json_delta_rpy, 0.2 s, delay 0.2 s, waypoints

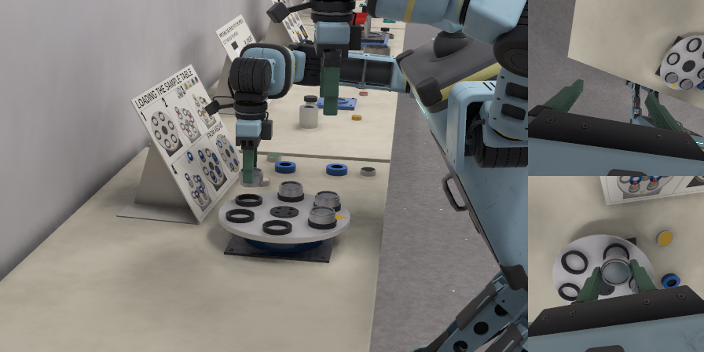R 519 -2 124, 0 0 -100, -9 -100 0, 51. L 387 418 384, 0 0 -100, 0 -100 0, 110. Base. Camera 469 1754 688, 1 -95 -31, -100 -2 2

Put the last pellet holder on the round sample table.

{"right": {"position": {"x": 15.0, "y": 82.6, "z": -13.7}, "rotation": {"roll": 0.2, "pitch": -0.2, "yaw": 0.0}, "grip": 0.37}, "left": {"position": {"x": 0.3, "y": 0.2, "z": 0.0}, "rotation": {"roll": -0.1, "pitch": 0.1, "yaw": 0.0}}, "base": {"forward": 0.0, "left": -0.3, "turn_left": 0.0}}
